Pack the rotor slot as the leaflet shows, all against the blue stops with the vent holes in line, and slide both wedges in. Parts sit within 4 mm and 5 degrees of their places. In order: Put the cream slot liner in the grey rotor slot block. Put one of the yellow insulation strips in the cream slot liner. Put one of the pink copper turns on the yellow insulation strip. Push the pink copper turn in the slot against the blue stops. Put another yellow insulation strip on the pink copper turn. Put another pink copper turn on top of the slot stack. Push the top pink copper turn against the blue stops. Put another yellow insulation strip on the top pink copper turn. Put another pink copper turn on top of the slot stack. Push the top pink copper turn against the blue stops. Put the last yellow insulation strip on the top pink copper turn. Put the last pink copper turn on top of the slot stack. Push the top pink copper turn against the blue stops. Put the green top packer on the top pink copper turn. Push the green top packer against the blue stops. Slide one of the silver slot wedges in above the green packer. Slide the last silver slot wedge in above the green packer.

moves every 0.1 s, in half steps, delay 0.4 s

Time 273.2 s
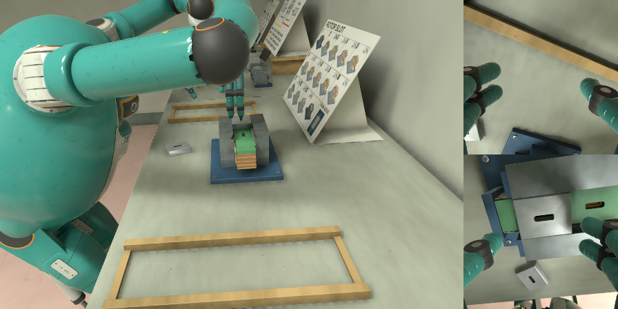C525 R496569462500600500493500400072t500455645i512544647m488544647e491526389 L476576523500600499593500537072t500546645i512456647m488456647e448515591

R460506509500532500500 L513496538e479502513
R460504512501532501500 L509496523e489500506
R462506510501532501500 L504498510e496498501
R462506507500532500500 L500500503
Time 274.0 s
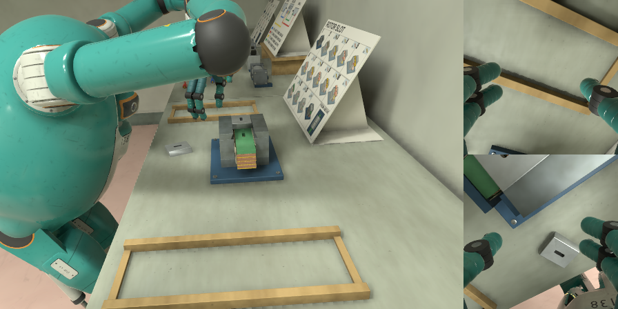C525 R479572466500600500448501415072t500455645i512544647m488544647e492523392 L481573542500600500593500537072t500546645i512456647m488456647e434515601

R465518510501530501500
R465526510500532500500
R465544507500532500500
R465558504500530500500
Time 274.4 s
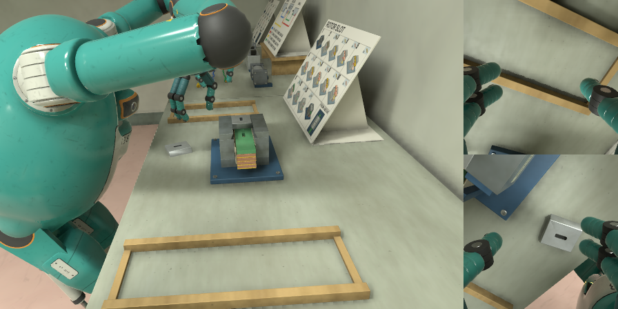C525 R471573468500600500429500429072t500455645i512544647m488544647e493522396 L481574542500600500593500537072t500546645i512456647m488456647e434515601

R465558502500526500500e511540523
R470550502500522500500
R479536502501516501500
R487522501500508500500
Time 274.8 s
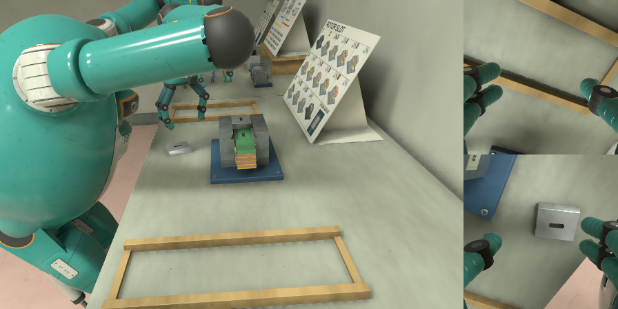C525 R462583470500600500413500450072t500455645i512544647m488544647e495525402 L481574542500600500593500537072t500546645i512456647m488456647e434515601

R494510500500504500500
hold
hold
R501502501
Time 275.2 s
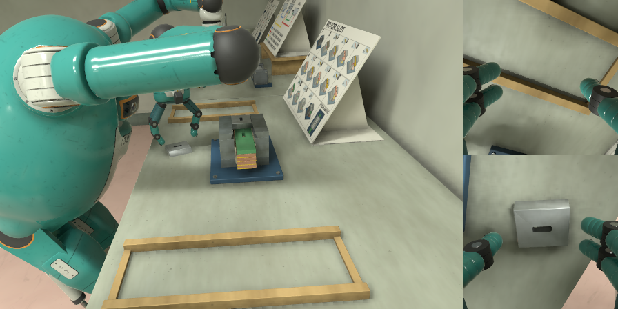C525 R457590470500600500408500461072t500455645i512544647m488544647e496530406 L481573542500600500593500537072t500546645i512456647m488456647e434515601

R501504501
R500506503
R500510503
R500512500
R500514500500498500500
